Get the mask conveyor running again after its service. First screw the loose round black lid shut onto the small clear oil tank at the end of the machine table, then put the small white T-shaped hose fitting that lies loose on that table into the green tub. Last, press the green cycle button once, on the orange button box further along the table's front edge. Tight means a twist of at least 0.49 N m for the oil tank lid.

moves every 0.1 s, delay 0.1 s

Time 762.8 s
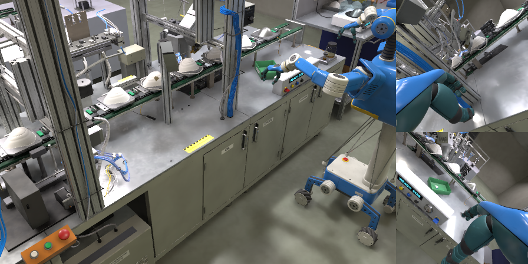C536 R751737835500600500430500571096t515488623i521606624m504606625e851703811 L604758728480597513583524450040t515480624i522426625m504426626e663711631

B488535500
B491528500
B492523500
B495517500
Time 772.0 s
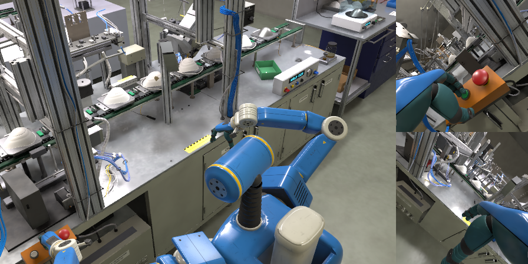C536 R525737552500600500429500571096t515488623i521606624m504606625e625703529 L361789462470592524572538443039t515480624i520428625m504426626e421714369

hold
L500500498i501496501
L502493496i501495501
L506481493e509489490
L512468488
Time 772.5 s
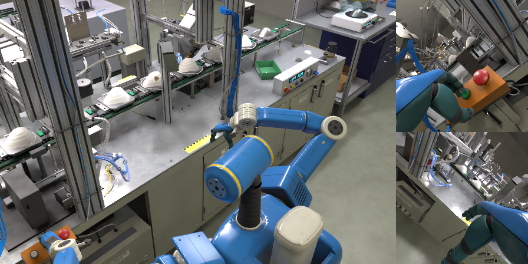C536 R525737552500600500429500571096t515488623i521606624m504606625e624703529 L362788461470593523573538443040t515480624i522425626m504426626e421713368

L517457484i500501500
L521452481i499502499
L520451481i499502499
L519454483
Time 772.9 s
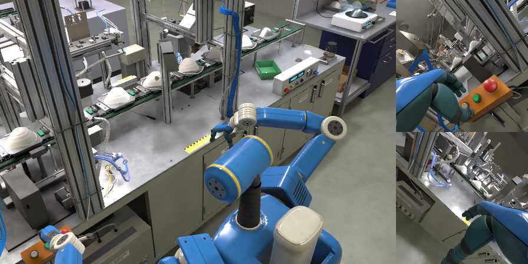C536 R525737552500600500429500571096t515488623i521606624m504606625e624703529 L368771455470593523573538443040t515480624i521425626m504426626e429710358

L515463487i500501500
L511473491
L507483494
hold
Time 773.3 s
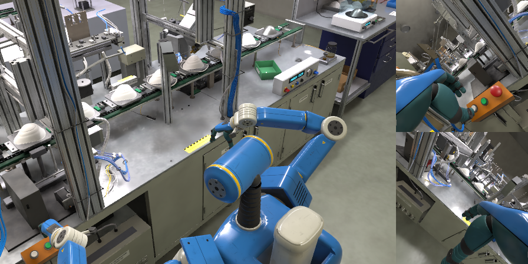C536 R525737552500600500429500571096t515488623i521606624m504606625e624703529 L373758450470593523573538443040t515480624i521426625m504426626e437711348

hold
hold
hold
hold
